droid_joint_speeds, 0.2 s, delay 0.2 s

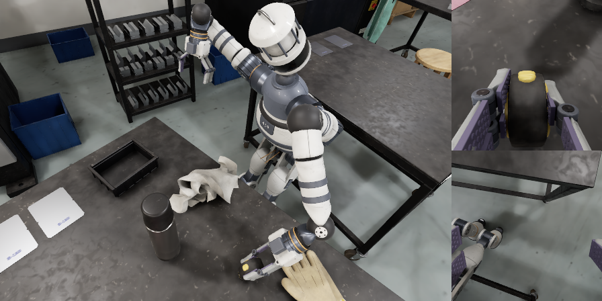R joints 159 64 85 119 -55 -102 36, 292 -239 1075, 23 11 -97, 42 -91 0, 120. L joints 148 10 -49 105 101 -63 -129, 473 438 898, 73 -19 -66, -26 -97 0, 32. Torso joints 415. Camera 704 621 1683, -38 -56 -74, -85 53 4

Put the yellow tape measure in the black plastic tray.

[-0.04, 0.00, -0.02, 0.01, -0.02, 0.02, -0.01, 0.00, 0.23, -0.28, -0.14, -0.02, -0.27, -0.06, 0.46, 1.00, 0.007]
